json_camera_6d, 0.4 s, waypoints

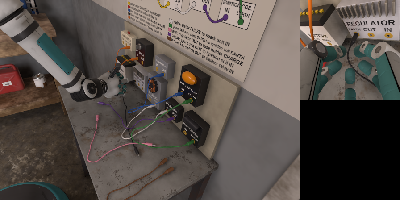R -133 -80 866, 37 -19 91, -1 98 21, 29, tips 0 -23 147, 22 -7 147, 13 18 147, -13 19 146, -21 -7 147. Base. Camera 553, 5 -80 -59
{"arm": {"position": [-0.133, -0.080, 0.866], "rotation": [0.928, 0.090, -0.361, -0.013, 0.978, 0.210], "gripper": 0.029, "thumb": [0.000, -0.023, 0.147], "index": [0.022, -0.007, 0.147], "middle": [0.013, 0.018, 0.147], "ring": [-0.013, 0.019, 0.146], "little": [-0.021, -0.007, 0.147]}, "base": [0.000, 0.000, 0.000]}

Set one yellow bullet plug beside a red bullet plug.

{"arm": {"position": [-0.196, -0.085, 0.827], "rotation": [0.900, -0.055, -0.432, 0.058, 0.998, -0.006], "gripper": 0.030, "thumb": [0.000, -0.022, 0.147], "index": [0.021, -0.007, 0.147], "middle": [0.013, 0.018, 0.147], "ring": [-0.013, 0.018, 0.147], "little": [-0.021, -0.007, 0.147]}, "base": [0.000, 0.000, 0.000]}
